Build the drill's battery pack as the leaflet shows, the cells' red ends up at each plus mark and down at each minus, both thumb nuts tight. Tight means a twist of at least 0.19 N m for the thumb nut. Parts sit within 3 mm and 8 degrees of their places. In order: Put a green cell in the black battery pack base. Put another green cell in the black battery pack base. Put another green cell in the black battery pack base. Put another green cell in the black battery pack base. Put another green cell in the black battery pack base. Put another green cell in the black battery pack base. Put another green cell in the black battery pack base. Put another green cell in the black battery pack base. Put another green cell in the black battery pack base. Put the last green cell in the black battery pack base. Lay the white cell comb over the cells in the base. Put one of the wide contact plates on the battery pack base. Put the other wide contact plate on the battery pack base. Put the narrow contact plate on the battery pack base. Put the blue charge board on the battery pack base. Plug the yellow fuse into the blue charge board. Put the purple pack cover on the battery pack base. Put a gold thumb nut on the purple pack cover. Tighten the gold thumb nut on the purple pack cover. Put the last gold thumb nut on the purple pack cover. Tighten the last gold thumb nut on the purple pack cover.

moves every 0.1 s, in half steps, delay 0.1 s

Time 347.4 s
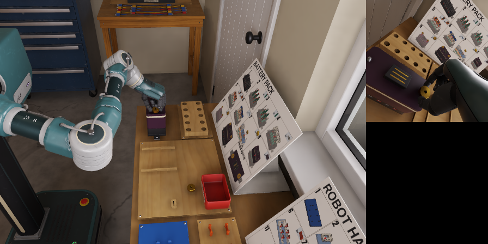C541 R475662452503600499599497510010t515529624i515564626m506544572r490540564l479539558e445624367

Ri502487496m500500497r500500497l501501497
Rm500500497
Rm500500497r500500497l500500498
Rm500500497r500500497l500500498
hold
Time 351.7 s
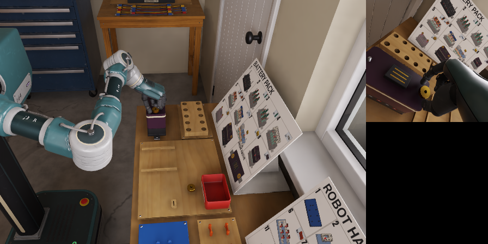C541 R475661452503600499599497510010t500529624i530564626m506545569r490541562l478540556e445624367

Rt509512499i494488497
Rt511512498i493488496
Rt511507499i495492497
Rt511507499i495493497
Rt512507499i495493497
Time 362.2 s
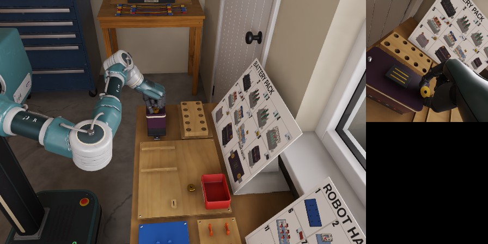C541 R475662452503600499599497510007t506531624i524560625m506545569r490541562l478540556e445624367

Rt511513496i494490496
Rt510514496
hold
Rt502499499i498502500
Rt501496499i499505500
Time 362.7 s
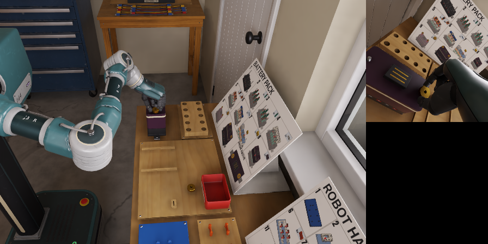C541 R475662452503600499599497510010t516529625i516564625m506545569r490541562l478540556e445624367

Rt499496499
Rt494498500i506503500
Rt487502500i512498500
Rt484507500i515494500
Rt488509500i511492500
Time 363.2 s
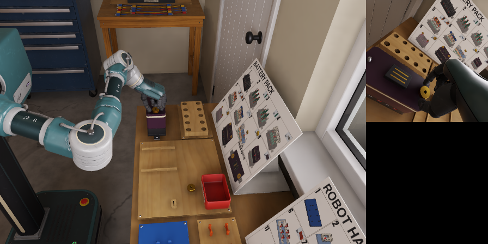C541 R475662452503600499599497510015t508526624i524567625m506545569r490541562l478540556e445624367

Rt497510500i503491499
Rt506511500i496489498
Rt510512499i493487497
Rt511508500i494492498
Rt511507499
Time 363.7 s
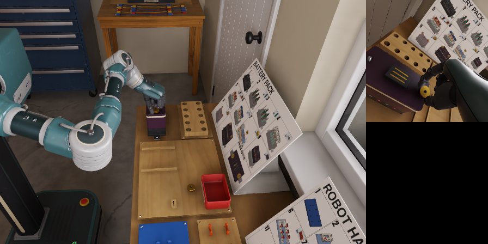C541 R475661452503600499599497510001t501535624i528557625m506545569r490541562l478540556e445624367

Ri495493497
Rt512509497i495493496
Rt512510497i494493496
Rt513510496i494492496
Rt512511496i494491496
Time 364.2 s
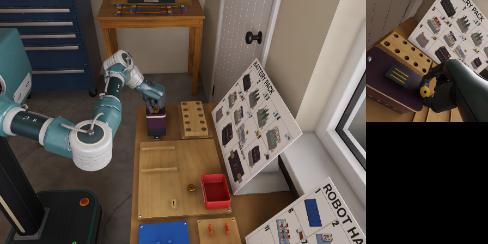C541 R475662452503600499599497510006t506532625i524560625m506545569r490541562l478540556e445624367

Rt511512496i495490497
Rt509513496
Rt504499500i497502500
Rt503496500i499504500
Rt502495500i499505500
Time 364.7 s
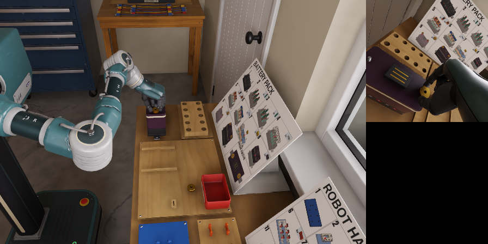C541 R475662452503600499599497510011t515529624i515565626m506545569r490541562l478540556e445624367

Rt497497500i503503500
Rt489500500i509500500
Rt484505500i514495500
Rt485508500i513493500
Rt493509499i507492499
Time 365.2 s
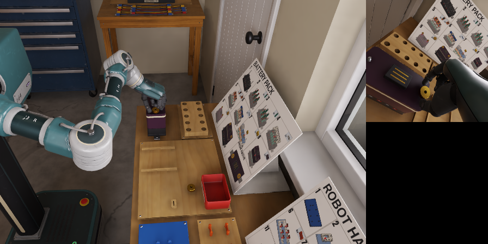C541 R475662452503600499599497510013t504528625i526566626m506545569r490541562l478540556e445624367

Rt503511499i499490498
Rt510512499i494488497
Rt512508500i494490498
R499500503
Rt511507499i495493497
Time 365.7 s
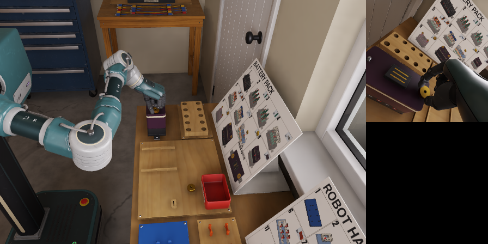C541 R475661452503600499599497510001t502535625i528557625m506545569r490541562l478540556e445624367

Rt511508498i494493496
Rt513508497i494493496
Rt513509497i493492496
Rt514510497
Rt513511497i494491497
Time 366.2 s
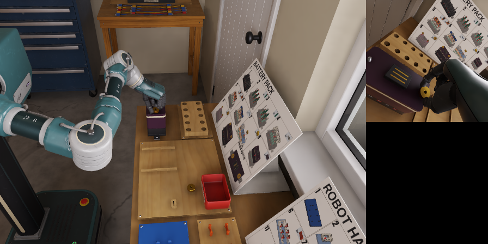C541 R475662452503600499599497511007t506531624i521561625m506545569r490541562l478540556e445624367

Rt513513496
Rt508499500i496502500
Rt507497500i498504500
Rt505495500i498506500
Rt501497500i501504500
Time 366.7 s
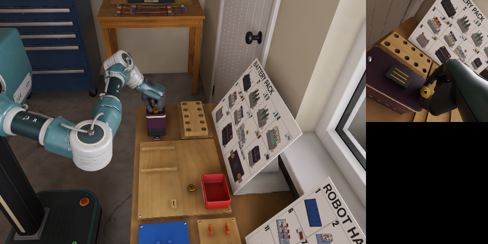C541 R475662452503600499599497511013t515527624i515566626m506545569r490541562l478540556e445624367

Rt493499500i507502500
Rt486503500i513497500
Rt484507500i515493500
Rt489508500i509492500
Rt499510500i502491499
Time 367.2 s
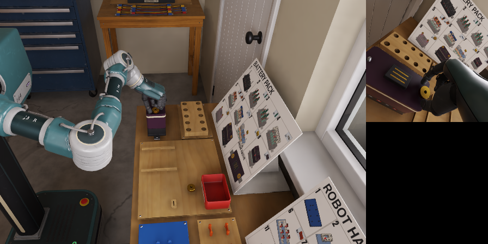C541 R475662452503600499599497510013t504528625i527566626m506545569r490541562l478540556e445624367

Rt507512499i495488497
Rt510513498i493487496
Rt511508499i495492498
Rt511507499
Rt512507498i495493497
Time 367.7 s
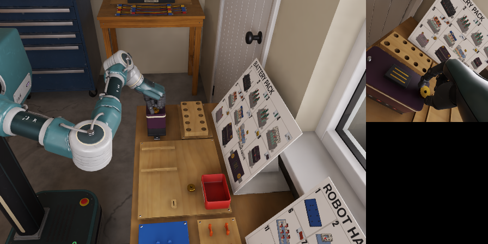C541 R475662452503600499599497510001t502535624i528557625m506545569r490541562l478540556e445624367

Rt513508498i494493496
Rt513508497i493493496
Rt514509497i493493496
Rt515510497i494492497
Rt515511497i495491497
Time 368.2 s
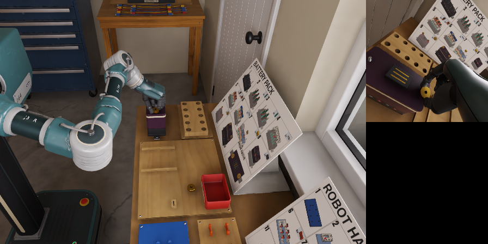C541 R475662452503600500599497511006t505531623i521561625m506545569r490541562l478540556e445624367

hold
Rt510498500i497503500
Rt509495500i498506500
Rt507495500
Rt498498500i504503500
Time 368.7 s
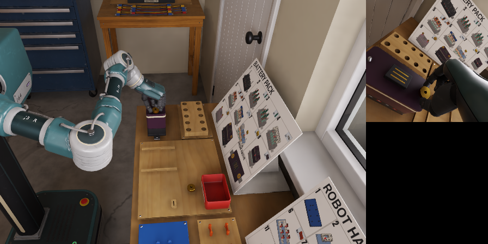C541 R475662452503600499599497511013t513527624i515565626m506545569r490541562l478540556e445624367

Rt489501500i511499500
Rt484506500i515495500
Rt486508500i512493500
Rt495509500i505492499
Rt504511500i497489498
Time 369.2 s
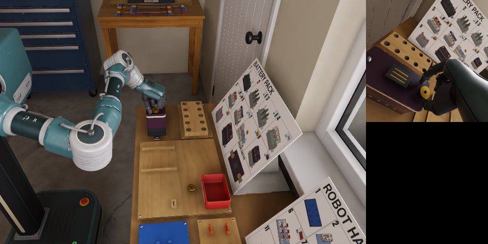C541 R475662452503600499599497510008t499530624i531563626m506545569r490541562l478540556e445624367

Rt510513499i493487497
Rt512509500i494491498
hold
Rt512508499i495493497
Rt513509497i495493496
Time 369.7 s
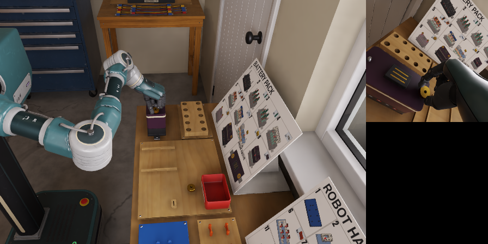C541 R475662452503600499599497510002t502534625i527558626m506545569r490541562l478540556e445624367

Rt514509497i494493496
Rt514510496i494493496
Rt513511497i493492497
Rt513512496
Ri496490497
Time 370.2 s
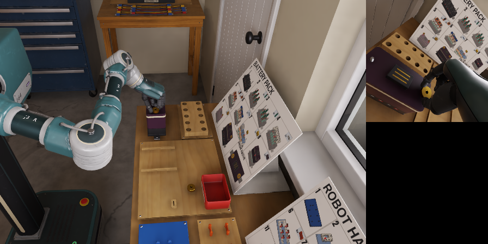C541 R475662453503600499599497511008t507531624i520561625m506545569r490541562l478540556e445624367

Rt509512497i499490497
Rt508506498i499496498
Rt508498500i498504500
Rt508495500i498506500
Rt506496500i498505500
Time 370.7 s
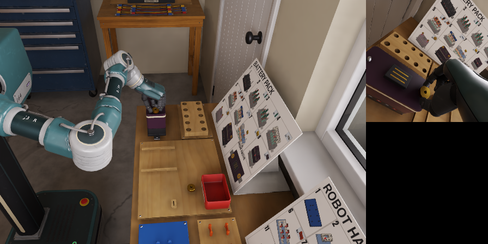C541 R475662452503600499599497510014t514527624i516566625m506545569r490541562l478540556e445624367

Rt502498500
Rt499499500i500501500
hold
Rt500501500
Rt499500500m500500502r500500502l500500501
Rr500498503l501498503
Rt499498501i499502500m500500502r500499503
Ri500502500m500500502l500499503
